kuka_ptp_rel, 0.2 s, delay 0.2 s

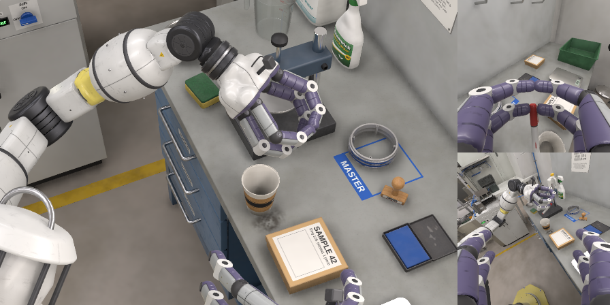R joints 77 33 -21 124 96 -89 129, 534 -99 420, 31 82 -48, 81 -49 -32, 202, tips 29 -117 235, 29 116 235, -29 116 235, -29 -116 235. L joints 71 44 -39 95 -83 69 -109, 844 216 273, 41 -78 -47, -89 -46 -1, 0, tips 29 12 209, 29 -8 209, -29 -20 209, -29 19 209. Torso joints 530. Camera 162 -523 1519, 33 51 -80, 84 -54 0

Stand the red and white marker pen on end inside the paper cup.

R: PTP_REL {A1 -0.03, A2 0.00, A3 -0.01, A4 -0.04, A5 -0.01, A6 0.01, A7 -0.05}
L: PTP_REL {A1 -6.68, A2 3.48, A3 3.35, A4 6.98, A5 -3.08, A6 -9.93, A7 3.83}
L: GRIP(0.3)
